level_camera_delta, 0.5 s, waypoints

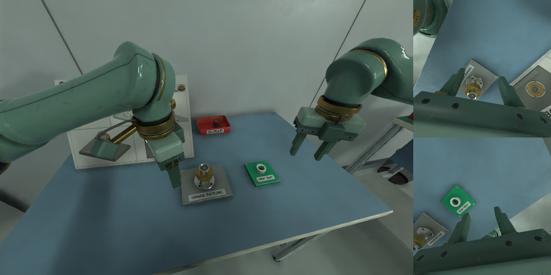R 271 271 263, 0 100 0, 95 0 -30, 50. L -90 270 205, 0 100 1, -56 0 83, 70. Base. Camera 403, 0 64 77, 100 0 0

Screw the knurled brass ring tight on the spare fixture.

R500500500500499500500 L472499484499500501500 B500500500
